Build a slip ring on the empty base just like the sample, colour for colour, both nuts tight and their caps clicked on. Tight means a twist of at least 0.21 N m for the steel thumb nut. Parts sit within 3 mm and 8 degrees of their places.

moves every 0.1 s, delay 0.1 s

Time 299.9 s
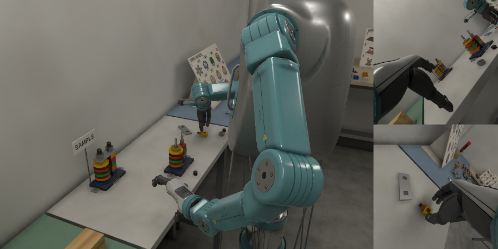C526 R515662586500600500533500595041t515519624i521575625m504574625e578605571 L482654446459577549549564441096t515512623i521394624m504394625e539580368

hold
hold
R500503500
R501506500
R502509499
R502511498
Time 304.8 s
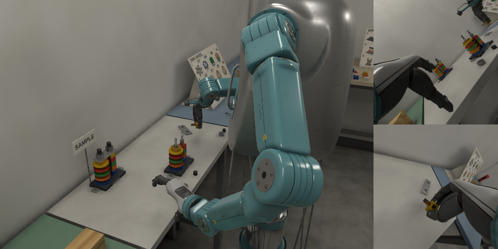C526 R508650568501600501478499597022t515527625i521564625m504564626e579603574 L482654446459577549549564441096t515512623i521394624m504394625e539580368

R491487481500482500500
R492487480499481500500
R492486480499481500500
R492485480500481500500
R491485480500482500500t500511497m500496498
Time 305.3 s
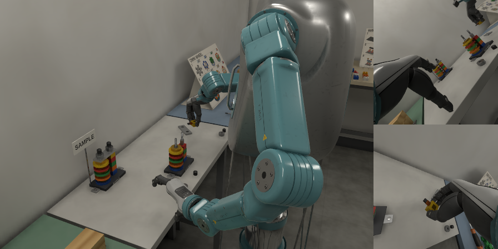C526 R504643557500600501446499584022t515527625i521564625m504564626e577601578 L482654446459577549549564441096t515512623i521394624m504394625e539580368

R491485480500482500500
R490486481500481500500
R490488479500482500500e486496504
R489490476500483500500
R488493473500485500500
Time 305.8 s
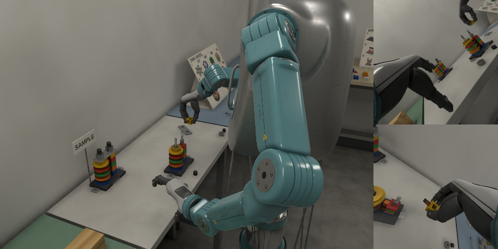C526 R499635547500600502421499562022t515527624i521564625m504564625e571600580 L482654446459577549549564441096t515512623i521394624m504394625e539580368

R488496473499486500500
R489499474499488500500
R491501476500491500500
R492502480500493500500
R493501485500494500500
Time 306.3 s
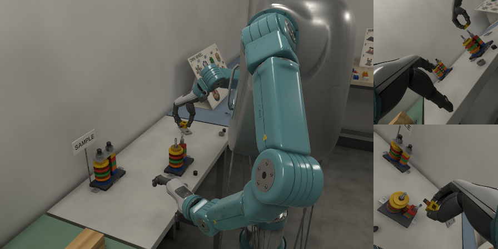C526 R494633534500600501410499543022t515527624i521564625m504564625e564601576 L482654446459577549549564441096t515512623i521394624m504394625e539580368

R496502491500496500500
R498504495
hold
hold
hold
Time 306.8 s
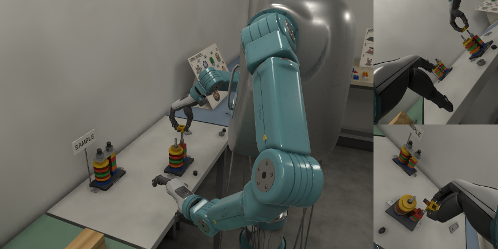C526 R491635528500600502407499536022t515527624i521564625m504564625e562602573 L482654446459577549549564441096t515512623i521394624m504394625e539580368

R500500500499500500500
hold
R500501500498501500500
R501503500498502500500
R501505500e500499502
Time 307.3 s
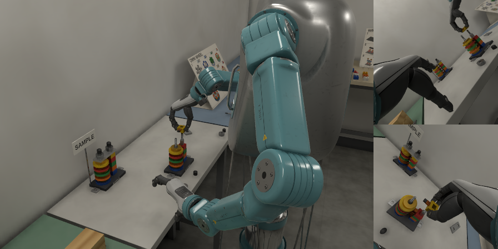C526 R491635528500600500407500537022t515527624i521564625m504564625e562602573 L482654446459577549549564441096t515512623i521394624m504394625e539580368

R501505500
R500505500
R500506499
R499506499
R499506500
